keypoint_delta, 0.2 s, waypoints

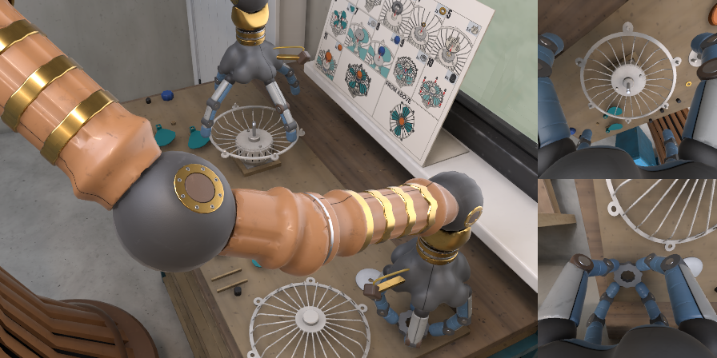R 250 780 529, 0 100 -1, 33 1 94, 50, tips 0 -33 179, 35 0 179, 0 36 179, -35 0 179. L -35 672 1005, 1 100 1, 65 0 -76, 195, tips 0 128 166, 129 0 166, 0 -128 167, -128 0 167. Base. Camera 819, 0 65 76, 100 0 0

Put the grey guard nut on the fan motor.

R500482499505501515495501487t500507497i492500497m500491496r508500497 L501494499498500500498499500t500500501i500500500m500500500r500500500 B500500500
